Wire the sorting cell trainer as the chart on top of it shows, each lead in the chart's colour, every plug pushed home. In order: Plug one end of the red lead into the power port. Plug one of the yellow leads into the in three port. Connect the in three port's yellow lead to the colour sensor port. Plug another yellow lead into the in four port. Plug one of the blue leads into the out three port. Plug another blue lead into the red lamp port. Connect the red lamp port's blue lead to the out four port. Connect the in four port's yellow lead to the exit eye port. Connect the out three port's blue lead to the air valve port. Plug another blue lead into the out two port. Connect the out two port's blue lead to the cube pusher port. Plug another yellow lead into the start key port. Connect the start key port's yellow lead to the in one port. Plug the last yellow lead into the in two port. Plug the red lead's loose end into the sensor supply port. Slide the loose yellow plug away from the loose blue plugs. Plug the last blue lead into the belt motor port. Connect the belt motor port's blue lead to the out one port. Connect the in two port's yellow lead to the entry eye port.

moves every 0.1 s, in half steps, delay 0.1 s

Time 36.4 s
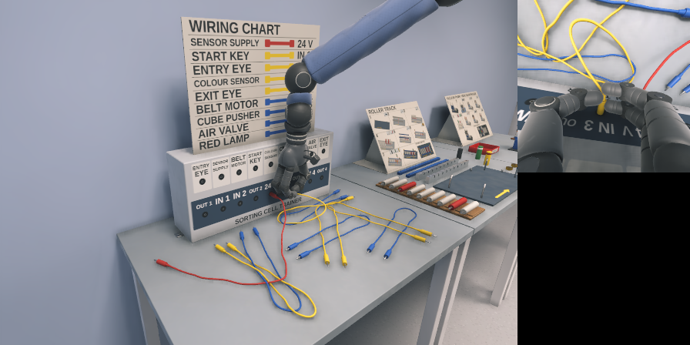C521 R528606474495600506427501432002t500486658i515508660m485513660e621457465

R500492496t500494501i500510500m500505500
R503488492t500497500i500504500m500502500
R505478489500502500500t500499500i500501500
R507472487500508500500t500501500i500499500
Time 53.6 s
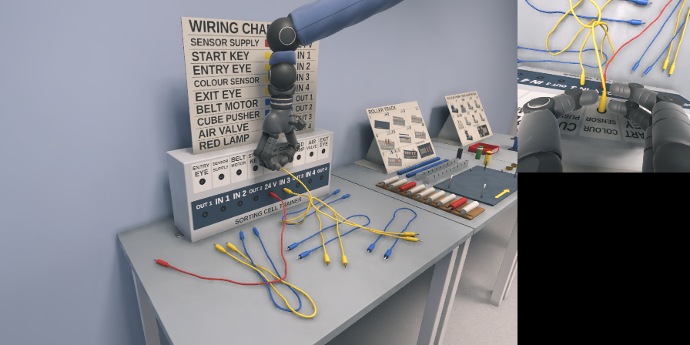C521 R518578466497600503424500435017t500479659i515518660m485518660e620445465

R562472478498532502500t500497500i500504500m500504500e565492504
R586486472498546502500t500488500i500512500m500512500
R600504469496556502500t500482503i500520506m500520506
R608524468496560502500t500482512i500521516m500521516
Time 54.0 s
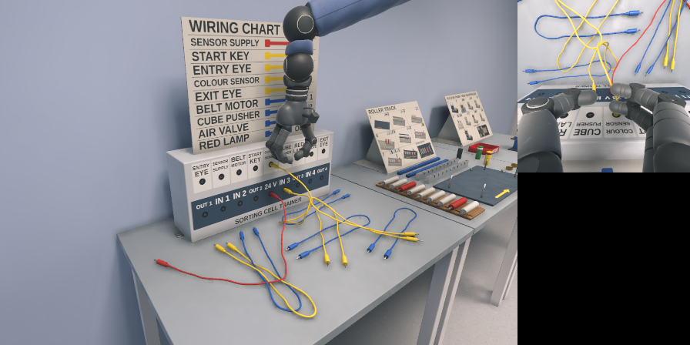C521 R532574461496600503409498458029t500473659i515524660m485525660e637445466

R606532470496562504500t500483517i500514515m500514515
R606540468496562504500
R603544466498560504500i500505505m500505505e601524485
R601544467498560504500e597518481
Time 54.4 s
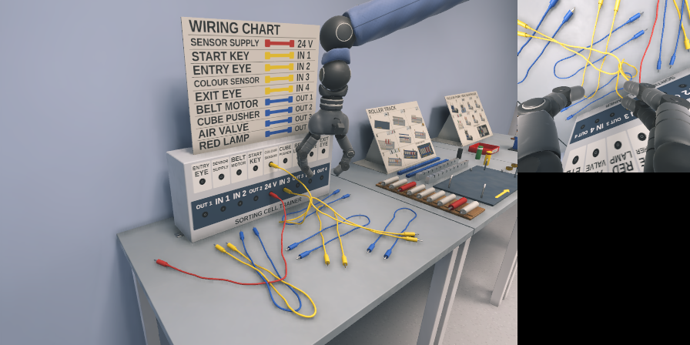C521 R554581456494600503400494501066t500454676i515542676m485543676e659451463

R603544466498560504500
R606542468500562504500t500499499
R605546466500562504500t500499500
R603544466501560506500
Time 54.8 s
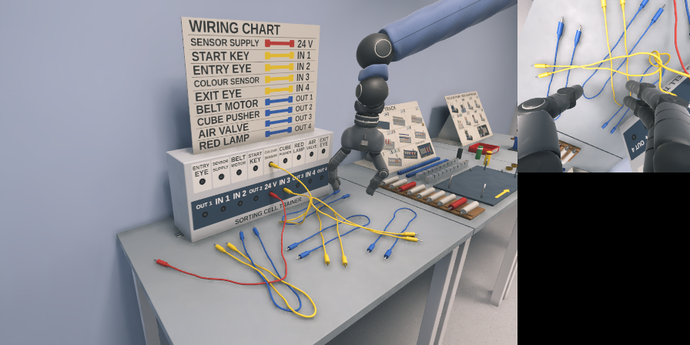C521 R576591450493600506411492545072t500453676i515547678m485547678e679456458

R603544466501560506500
R602544469502560504500
R598544469502558504500
R582540474502548504500
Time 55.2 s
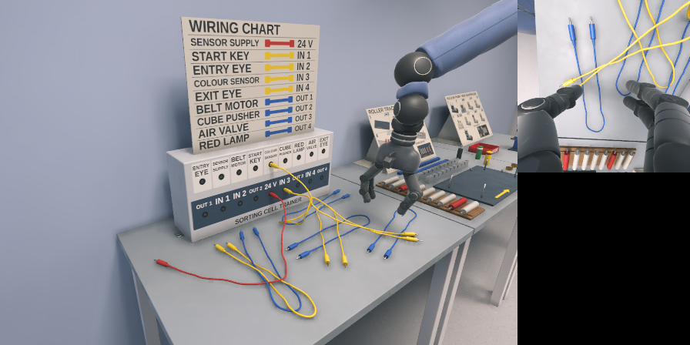C521 R597601444494599510439488578072t500452677i515547678m485547678e696458451

R564536478502538502500
R539524486502524502500
R519514492500514500500
R508506495500506500500
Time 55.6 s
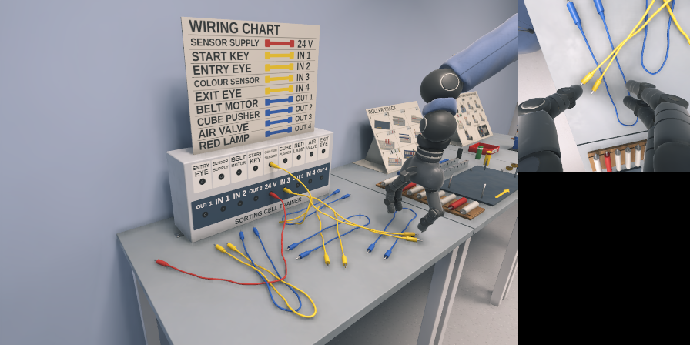C521 R609608441495599513460486591072t500452677i515547678m485547678e701459448

hold
R504498498
R502498498
hold
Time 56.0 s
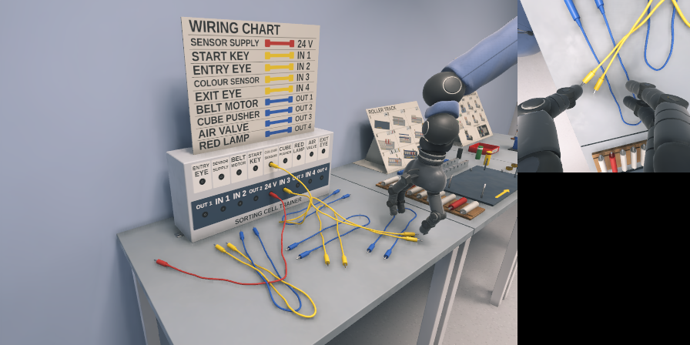C521 R610609440495599512462487591072t500452677i515547678m485547678e702459448

hold
hold
R498502504500502500500
R499508514
R498516524
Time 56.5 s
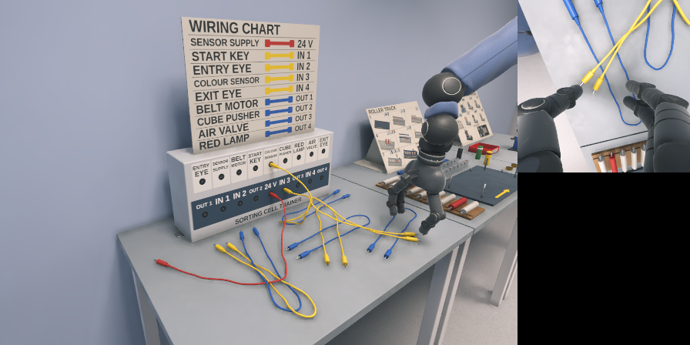C521 R610610442495599512462487592072t500452677i515547678m485547678e701459448

R498520526502500502500e488500505
R498522518
R497520510
R500516502
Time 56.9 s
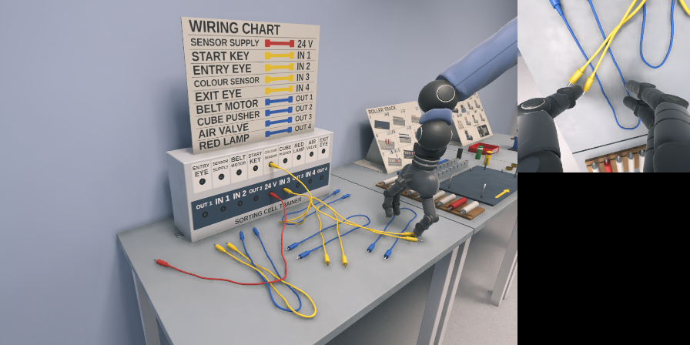C521 R609615447495599513462486592072t500452677i515547678m485547678e698460450

R498510498
R489504495
R481500492
R477500486
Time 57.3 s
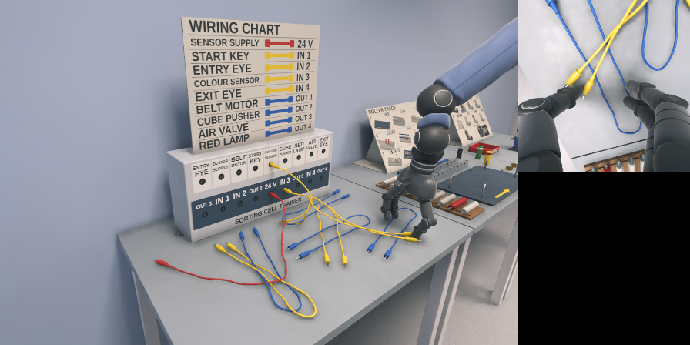C521 R607617446494599513462486592072t500452677i515547678m485547678e695461451

R478500480
R482500474
R483498469
R483498469t500498500
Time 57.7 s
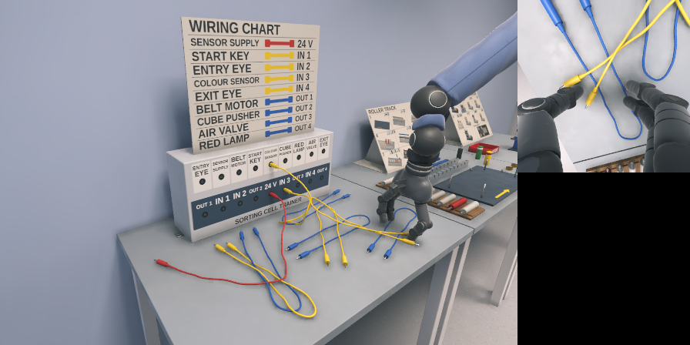C521 R603617442495599513462486592071t500453676i515547678m485547678e691462453

R486494473t500503494i500496493m500496494
R492484483500502500500t500508489i500488482m500488482
R501474492498506498500t500511483i500489483m500488483
R510474499494514499500t500511487i500490488m500490488
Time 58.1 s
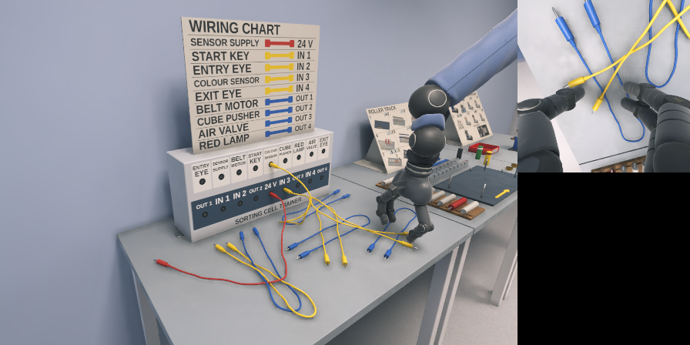C521 R602615438495599512464487592052t500461666i515535664m485535664e690462453

R516480505492522497500i500491496m500491496
R520486504488526495500t500504498i500497499m500497499
R520490502486528495500t500503500i500495500m500495500
R520492502486528497500t500503501i500499500m500499500
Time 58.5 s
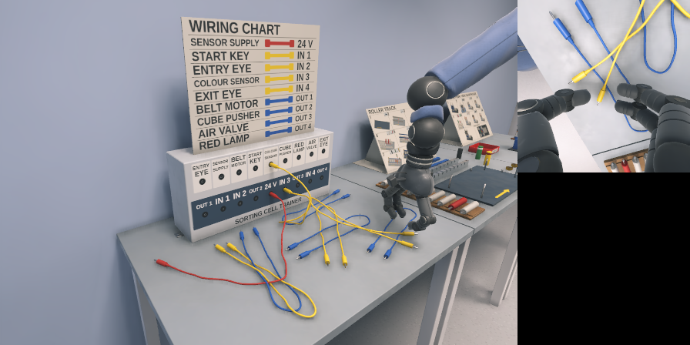C521 R606612439499600505481495598038t500468658i515529660m485529660e693461452

R520492504486528497500t500498503i500495499m500495499
R520492502488524497500t500502500i500499500m500499500
R514496501490518499500t500507496i500496498m500496498
R506500499t500513493i500493497m500493497
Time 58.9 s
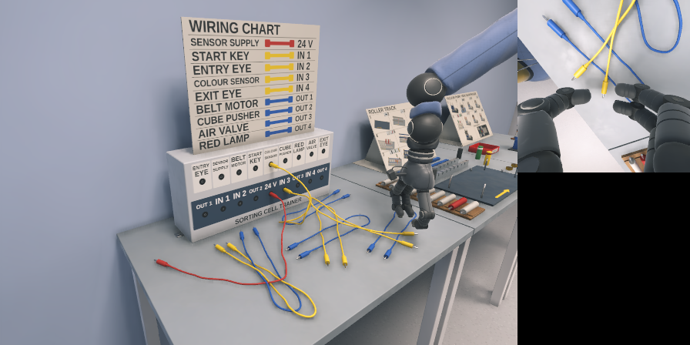C521 R609611440500600496498504600032t500471659i515526659m485526660e696460450

R502502500t500501500i500501501m500501501e498496502
R500502498e492494505
R498502498t500494503e496500502
Re498504500
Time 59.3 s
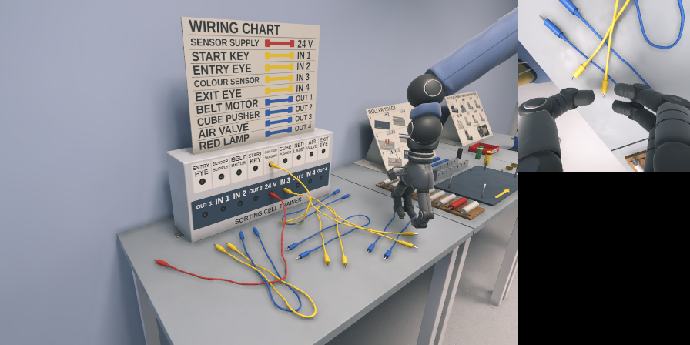C521 R609612440500600495499505600031t500473659i515526660m485526660e695459451

hold
hold
hold
R508502497500502500500t500506501i500495500m500494500
R516510499498502500500t500506501
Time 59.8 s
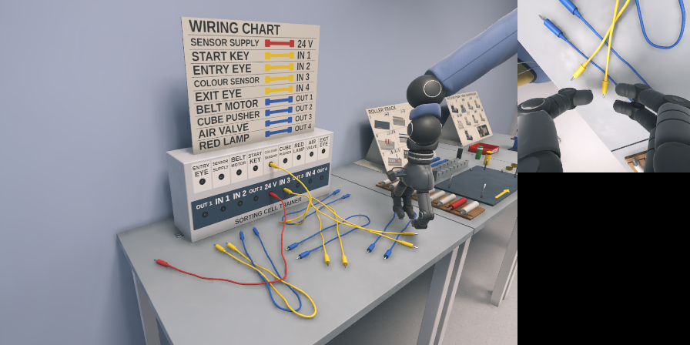C521 R610613440500600495499505600030t500473659i515526660m485526661e696460451

R526518498494502501500t500506500i500495500
R532524499494502501500i500495500m500496500
R530528499494504501500t500502500
R522526498t500499499i500499499m500498499
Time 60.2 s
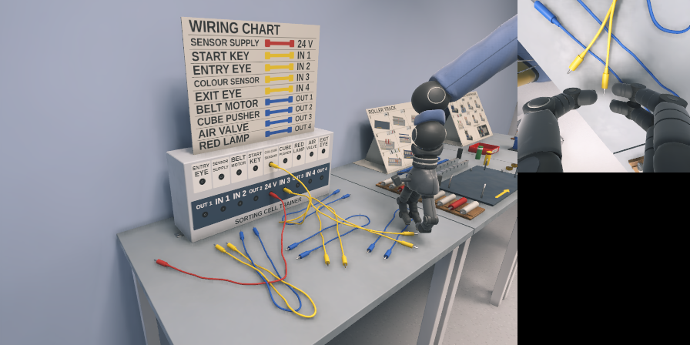C521 R616618440500600491501509600018t500479659i515520660m485520661e698460450

R512522499t500501500i500499500m500499500
R504518498500500500500t500501499i500498499m500498499
R500514498t500501500i500499500m500499500
R496510496t500501500
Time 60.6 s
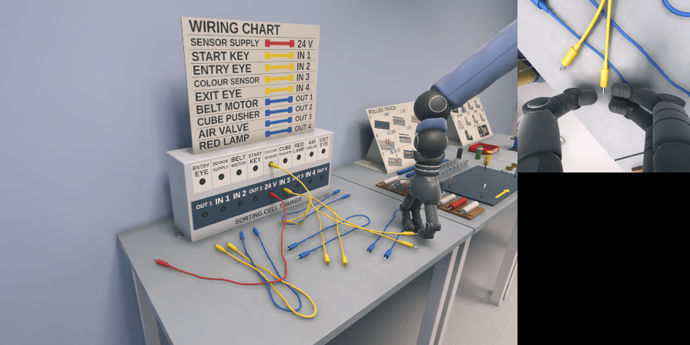C521 R617623440500599490501510599016t500479658i515518660m485518660e696462450

R490504497
R482500498m500501500
R476500498
R472500499i500501501m500501501
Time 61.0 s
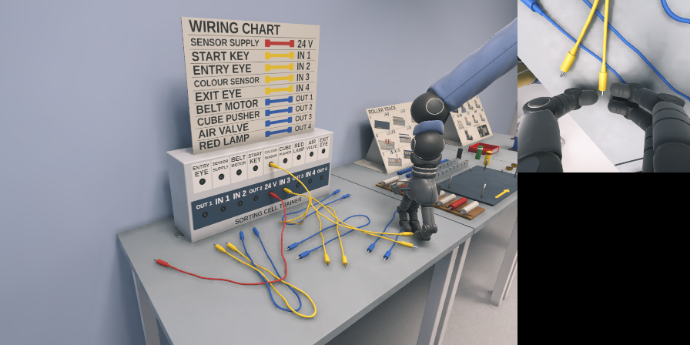C521 R614623440500600490501510599015t500480659i515518659m485518659e693463452

R470498499m500501501
R470498499e467506513
R470500499e471504513
R472500499t500504500i500497501m500497501e475506510
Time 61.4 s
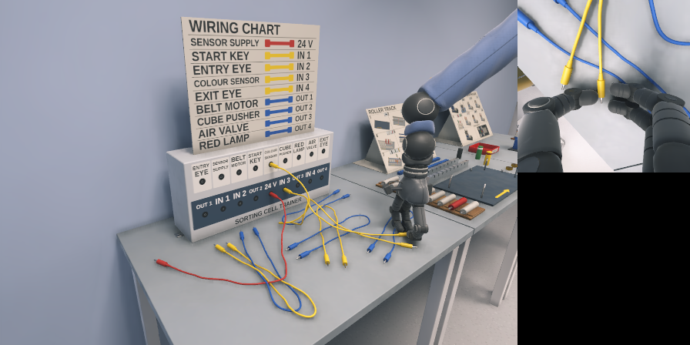C521 R608623440500600490501510600015t500480659i515518659m485518660e688463454

R478500498t500505500i500496501m500496501e481506508
R486500497t500505500i500496501m500496501e484506505
Rt500504500i500496501m500496501e490504503
Rt500499500i500496500m500500501
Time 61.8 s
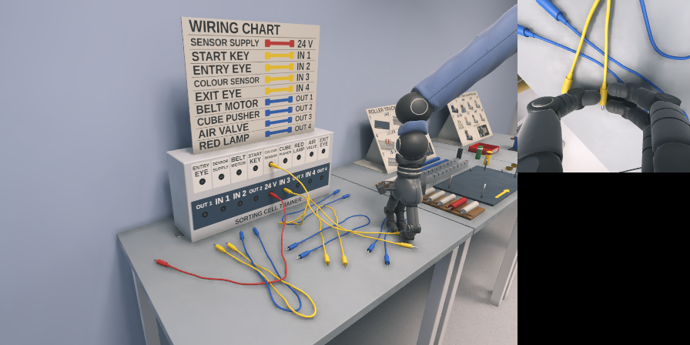C521 R605623441500600490501510600007t500485659i515514660m485514660e686464455

Rt500500499i500499500m500499500
R500502496t500504497i500497498m500497498
Rt500507497i500496498m500495498
Rt500507497m500495498
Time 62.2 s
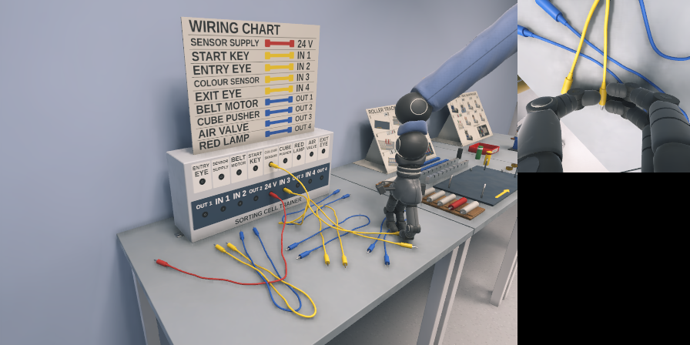C521 R605624441500600490501510600005t500485658i515513659m485513659e685464455

Rt500503498i500497499m500497499
Rt500502499i500498499m500498499
hold
hold
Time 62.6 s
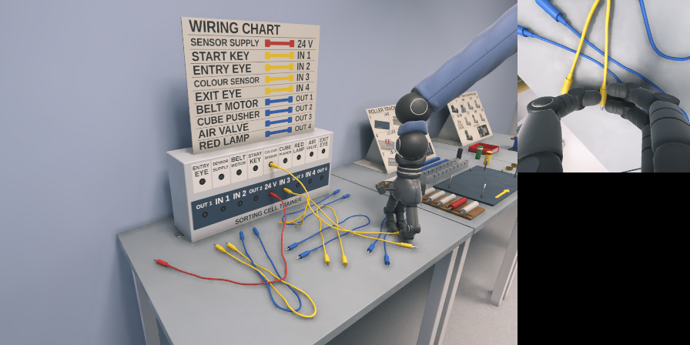C521 R605624441500600490501510600005t500485658i515513659m485513659e685464455

R500496498500500500500
hold
R500498498
hold
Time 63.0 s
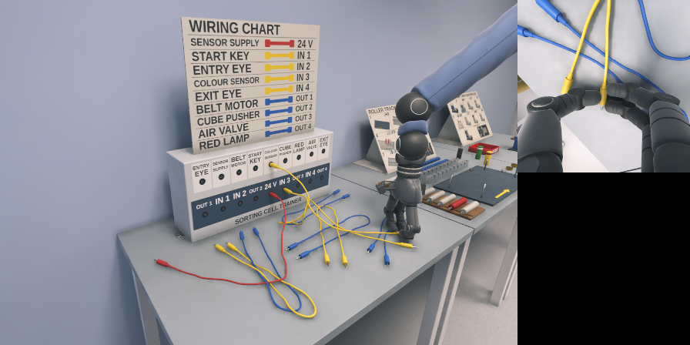C521 R605623441500600490501510600005t500485658i515513659m485512659e686464455

R500496498
hold
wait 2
Ri500498500
R500500496t500501499i500500501m500499500
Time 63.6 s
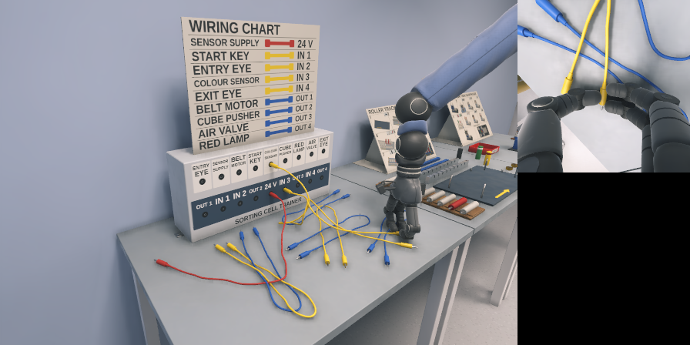C521 R605623441500600490501510600005t500485658i515513659m485512659e686464455

R500502496t500498500i500503500m500503500
Rt500496501i500504501m500505501
Rt500496501i500505501
Rm500504501
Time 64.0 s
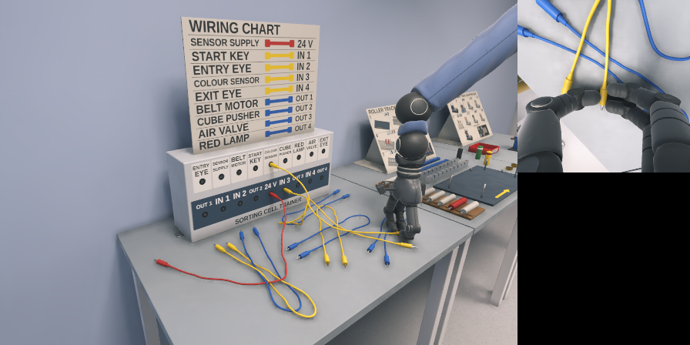C521 R605624440500600490501510600009t500483658i515514659m485515659e685464455

Rt500499500i500505501m500504501
R500500498498500500500i500504502
R500498498i500504502m500504502
R500496498i500504502
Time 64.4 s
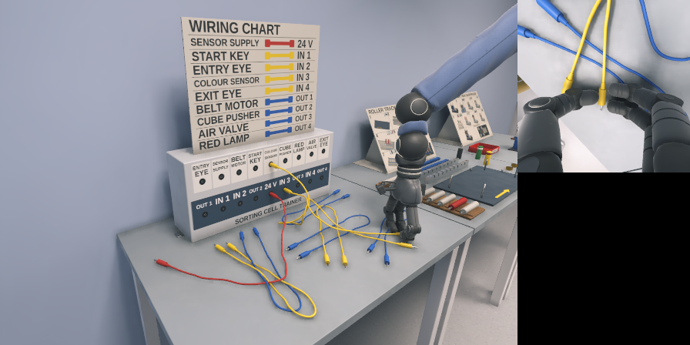C521 R605623440500599490501510599013t500481659i515516659m485517659e686464455

R500494498
R496494498
R490494499
R484494497i500499500m500499500e490508503
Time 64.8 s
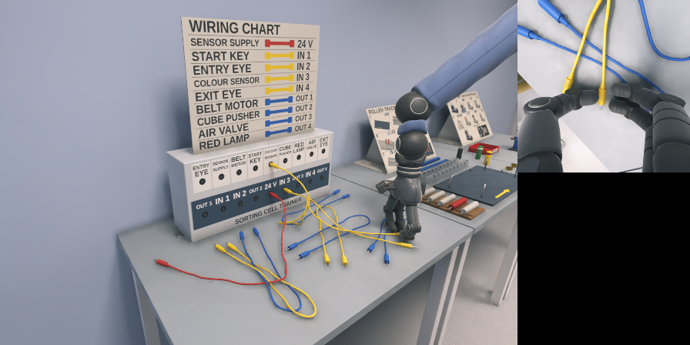C521 R604623440499599490501510599016t500481659i515520661m485519661e685464455

R482496498i500498499m500498499e492516501
R484498497e498520498
R486500497i500498499e498520498
R492502497e498516498
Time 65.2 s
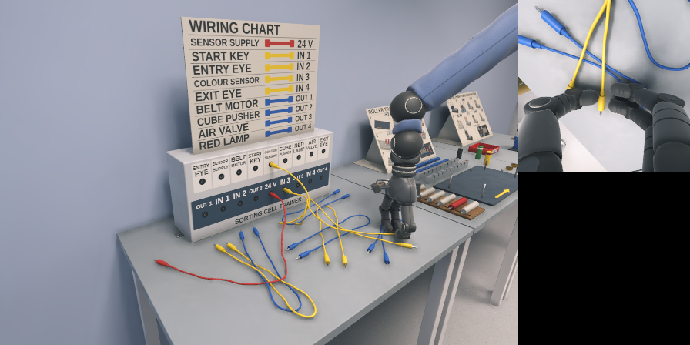C521 R601623440500599489501511599015t500481659i515518660m485518660e684467455

R496504496i500499500
R498502498
hold
Rt500505500i500496501m500495501
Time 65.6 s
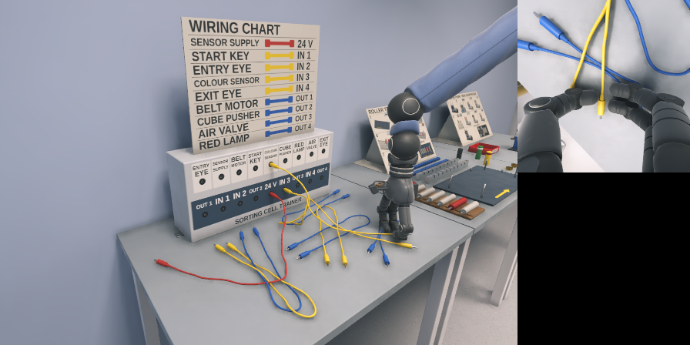C521 R600623440499599490502510599014t500481659i515517659m485517660e684468455

hold
Ri500496501m500495500
R502502496t500504500i500495500m500495500
Ri500495500m500495500
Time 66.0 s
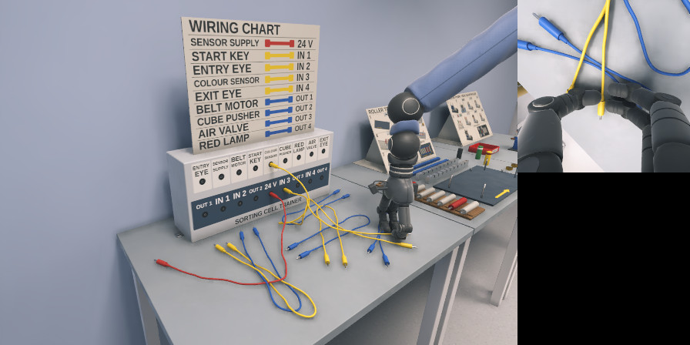C521 R599623441499599490502510599005t500486659i515514660m485513660e684468455

Rt500499500i500495500m500499500
Ri500496501m500501500
Ri500496501
Ri500496500
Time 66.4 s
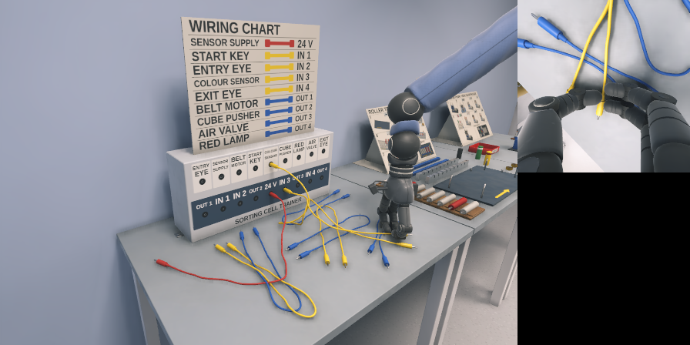C521 R599623441499599490501510599002t500485659i515509660m485511660e684468455

Ri500495500
Ri500495500
Rt500502499i500500499m500499500
Rt500504498i500499499m500497499
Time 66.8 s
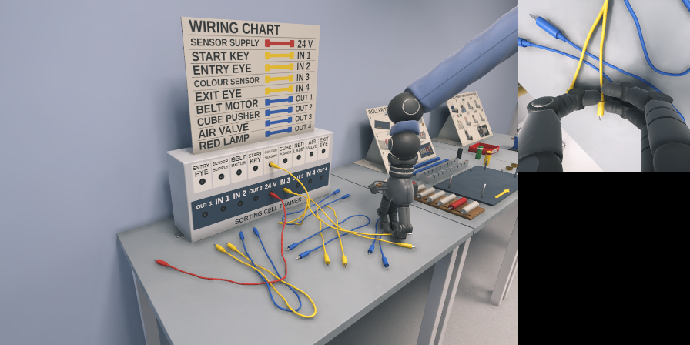C521 R600623441499599490501510599001t500485659i515505660m485512660e684468455

hold
hold
Rt500503499
hold
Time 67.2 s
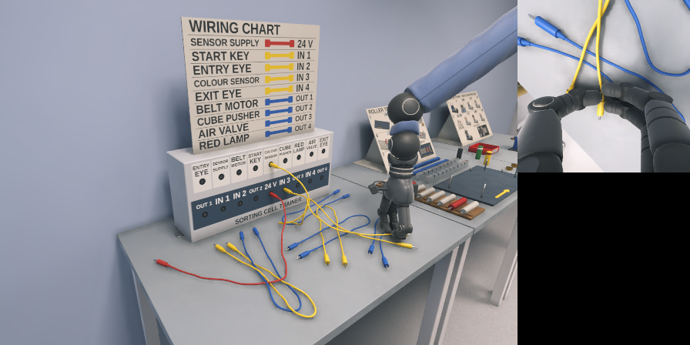C521 R600624440499599490501510599000t500486658i515506659m485511660e684468455

hold
hold
hold
R502496498
R502490498
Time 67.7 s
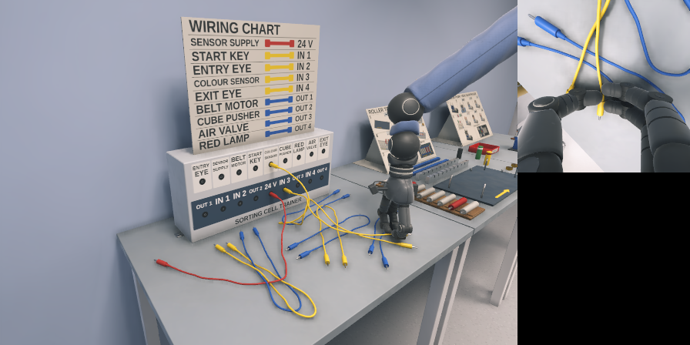C521 R600623440499599490501510599000t500486658i515506659m485511660e684468455

R502478496500496500500
R503464492502492500500t500503499
R507452485502480500500i500498499m500497499
R510444481502468498500t500504498i500497499
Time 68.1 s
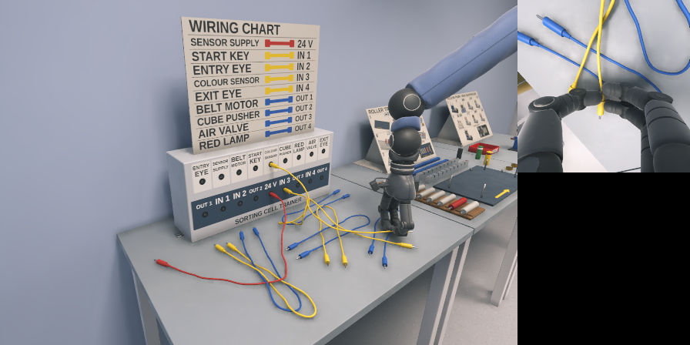C521 R600618440500600490497510599000t500487658i515506660m485511660e687466454

R509444483502456498500m500496498
R501448488502448498500t500505497i500496498
R486460503502442498500m500495498
R470472521502440498500t500506497i500496498
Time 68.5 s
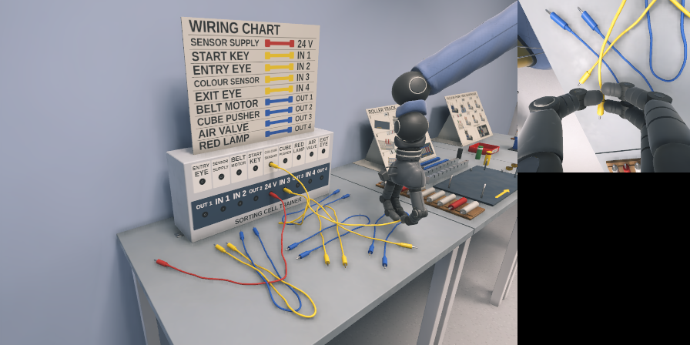C521 R601608437503600492464508593000t500487658i515505660m485511660e688463454

R457484538502440500500m500494498
R448488549504440500500t500507496i500495497m500494497e448498521
R447490553504440500500t500508496m500493497
R444490551504440500500t500508495i500494497m500493496
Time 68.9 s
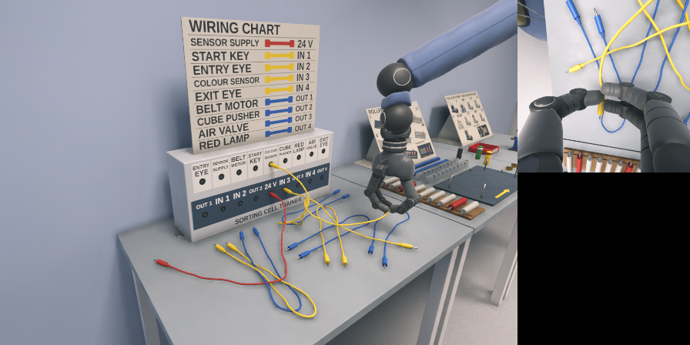C521 R592605446506600496428506569000t500487659i515505660m485510660e678463458

R446492551504440502500t500509495m500492496
R445492553504440502500
R444492551502440502500t500510494i500494496m500491495e453496514
R444490551502440502500i500493496
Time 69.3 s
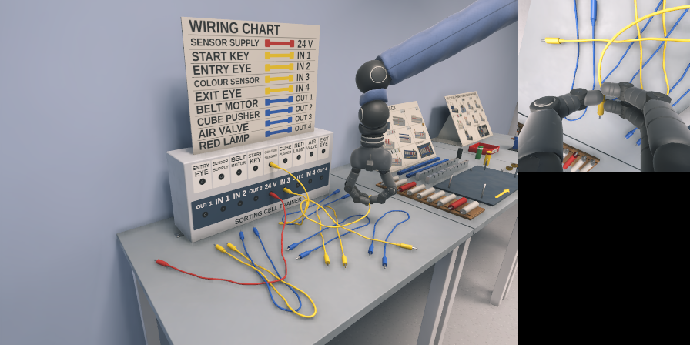C521 R580604458505600501405505532000t500488659i515504660m485511660e668463461

R445490553504440504500
R447492553502438504500t500511493i500492495m500490495
R449492553502440504500
R449490553502440504500e463496507
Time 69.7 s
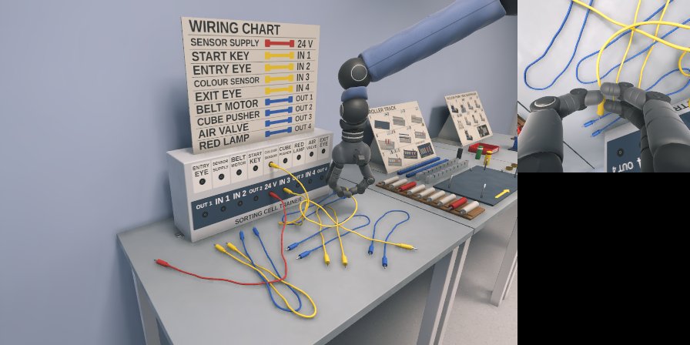C521 R569603469502600503401503488000t500488659i515504660m485511660e660463463

R450494551502442504500e461494508
R456498548502446504500e461492508
R467502539502454504500e470500505
R478506528500466502500
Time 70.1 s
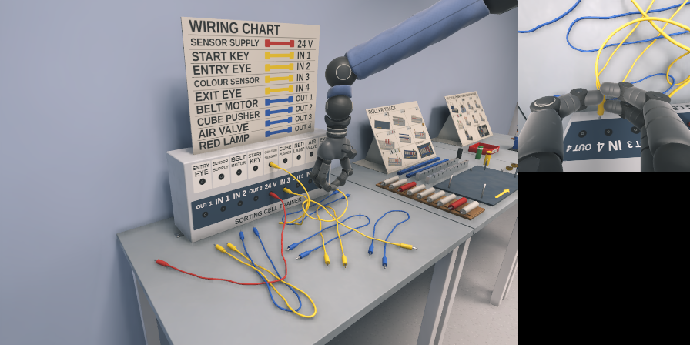C521 R559603480498600504413500450000t500488659i515504659m485511660e653461464

R489508515500480502500
R494508505502490502500
hold
R500498496
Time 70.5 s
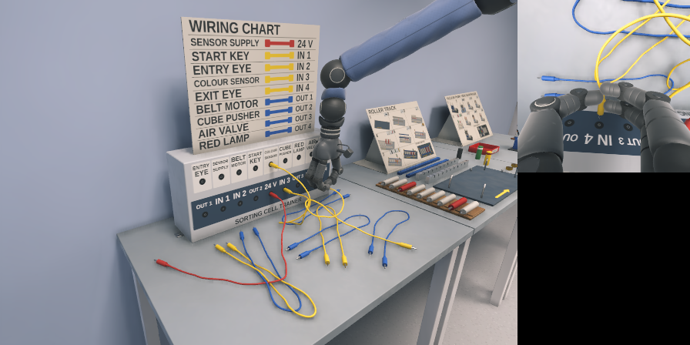C521 R556605484497600504421500438000t500488659i515503659m485511660e651462464

hold
R502498498500500500500
hold
hold
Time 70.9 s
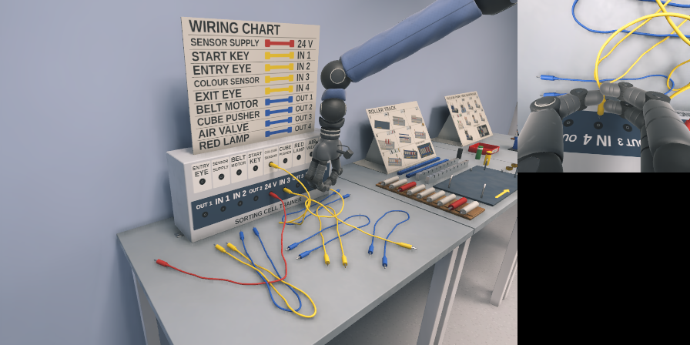C521 R556605483497600504421500438000t500488659i515503659m485511661e651462464

hold
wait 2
R498494500500498500500
R495494507
R495494509500496500500
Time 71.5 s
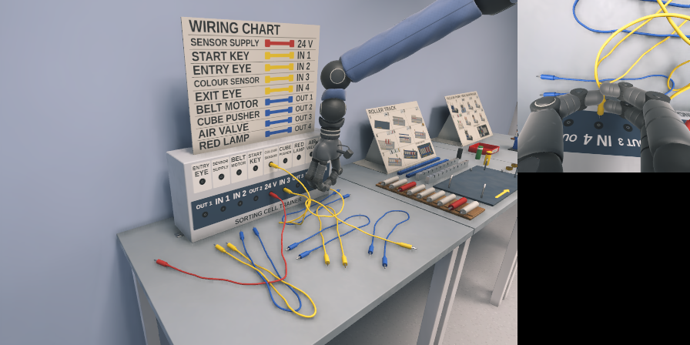C521 R556605484497600504422500438000t500488659i515503659m485511661e650462464

R495496509500496500500
R495494507500496500500
R495494507
R495498507500498500500
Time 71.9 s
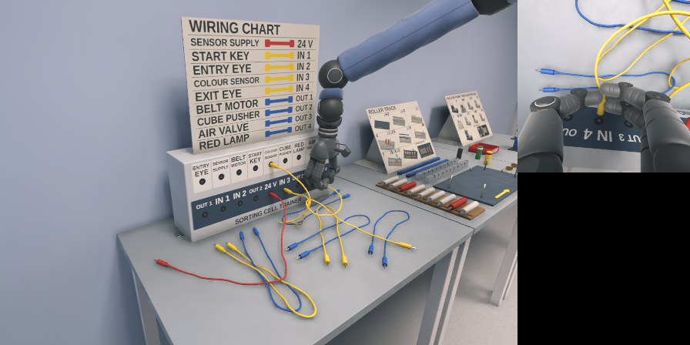C521 R555605486497600503423499436000t500488659i515503659m485511661e649462464

R497504506
R496502504
R494498503
R494494505
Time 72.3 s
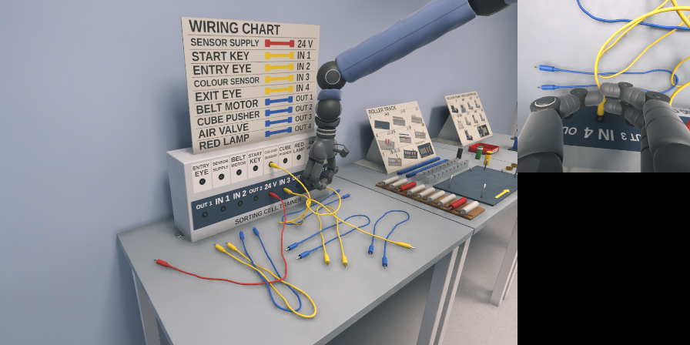C521 R554606488497600503424499435000t500488659i515503659m485511660e648462464

R495494507
R495494509
R493494509502500500500
R497496506
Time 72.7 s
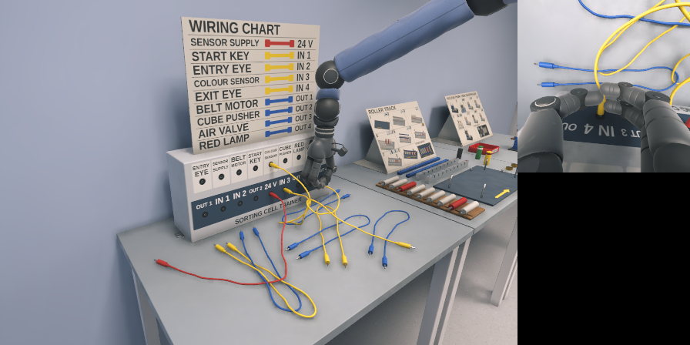C521 R553605489497600503424500435000t500488659i515503659m485511661e646462465

R496494504
hold
hold
hold
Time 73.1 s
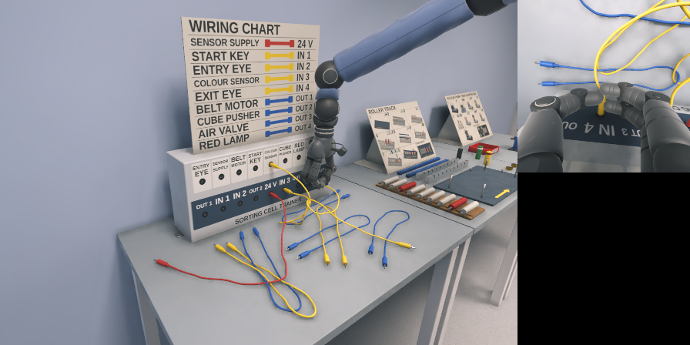C521 R553605489497600503424500435000t500488659i515503659m485511661e646462465

R494494505t500516490i500489493m500485492
R493494509t500518488i500488492m500484491
R491494513i500487492m500483491
R489494515t500518487m500482490
R489496513
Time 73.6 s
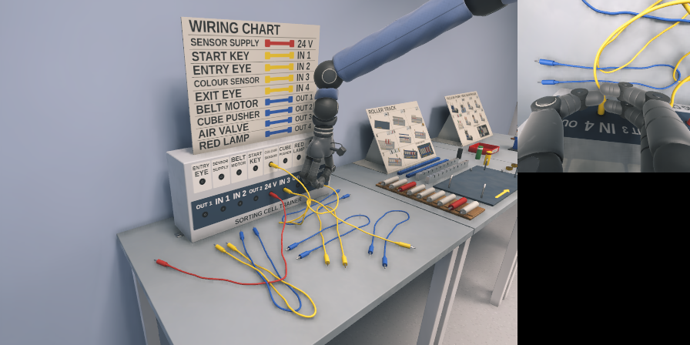C521 R552605490497600503424500435000t500489659i515503659m485511661e645463465

hold
hold
R493494509
R495494507t500512491i500493495m500488493
R496494504t500501497i500505499m500498497
